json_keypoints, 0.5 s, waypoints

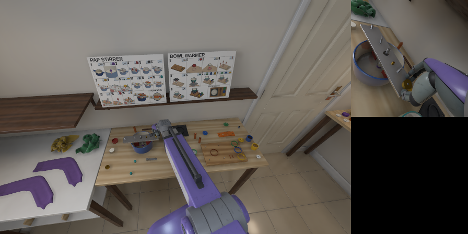R 663 -11 108, 0 0 -100, 99 13 0, 30, tips 15 25 122, 24 70 123, 6 70 122, -8 32 78, -18 32 70. Base. Camera 31 135 892, 66 -31 -69, -43 -90 0
{"arm": {"points": [662.9, -10.5, 227.9, 638.3, -13.8, 107.8, 688.2, -7.3, 108.0], "thumb": [15.2, 24.5, 121.6], "index": [23.7, 70.0, 122.9], "middle": [6.1, 69.8, 122.3], "ring": [-8.3, 31.8, 78.4], "little": [-18.0, 32.0, 70.3]}, "base": [0.0, 0.0, 0.000]}

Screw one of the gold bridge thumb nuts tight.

{"arm": {"points": [662.9, -11.0, 228.4, 642.5, -13.5, 108.3, 684.3, -7.9, 108.5], "thumb": [15.2, 28.0, 121.6], "index": [23.7, 64.9, 122.9], "middle": [6.1, 65.9, 122.3], "ring": [-8.3, 31.7, 78.1], "little": [-17.6, 32.8, 69.9]}}
